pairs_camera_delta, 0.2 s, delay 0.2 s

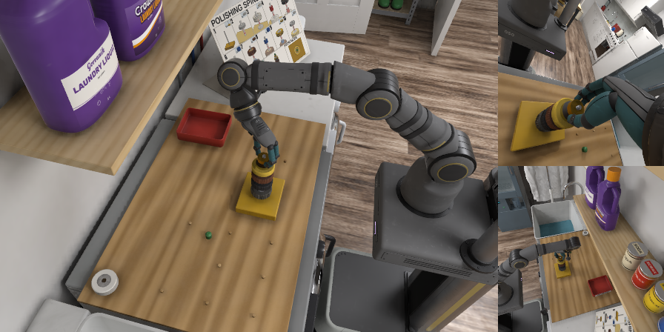R 37 -22 958, -3 64 76, 61 61 -50, 26, tips 12 19 105, 20 58 105, 5 57 105. Base. Camera 902, 3 -64 -76

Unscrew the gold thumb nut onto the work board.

position x=+0 y=+0 z=-1 rotation rx=-0.6 ry=+17.6 rz=+20.7 grip=+5 thumb thumb_x=+0 thumb_y=-2 thumb_z=+0 index index_x=+0 index_y=+2 index_z=+0 middle middle_x=+0 middle_y=+3 middle_z=+0
